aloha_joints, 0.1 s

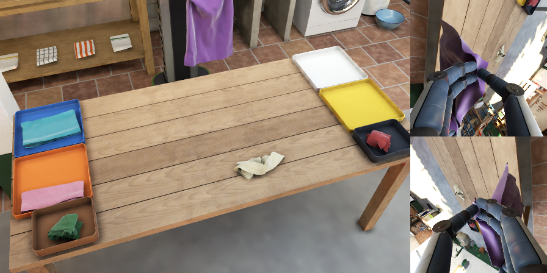R joints -26 2 142 -35 -75 -151, 522 -117 510, 58 0 -81, -79 25 -56, 0, tips 0 -9 146, 12 4 148, -12 4 147. L joints -27 3 141 -36 -77 -150, 524 109 510, 57 0 -82, 79 26 55, 0, tips 0 7 145, 12 -12 146, -12 -10 147. Torso joints 828. Base. Camera 2213 -543 1393, -64 20 -74, 31 95 0
[-0.469, 0.059, 2.465, -0.637, -1.349, -2.619, 0.00, 0.000, 0.007, 0.145, 0.012, -0.012, 0.146, -0.012, -0.010, 0.147, -0.447, 0.033, 2.484, -0.614, -1.316, -2.629, 0.00, 0.000, -0.009, 0.146, 0.012, 0.004, 0.148, -0.012, 0.004, 0.147, 0.828, 0.000, 0.000, 0.000]

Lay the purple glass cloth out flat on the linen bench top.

[-0.503, -0.071, 2.493, -0.678, -1.295, -2.542, 0.00, 0.000, -0.001, 0.142, 0.012, -0.008, 0.145, -0.012, -0.002, 0.144, -0.492, -0.098, 2.507, -0.671, -1.256, -2.539, 0.00, 0.000, 0.002, 0.142, 0.012, -0.005, 0.144, -0.012, -0.003, 0.144, 0.828, 0.000, 0.000, 0.000]
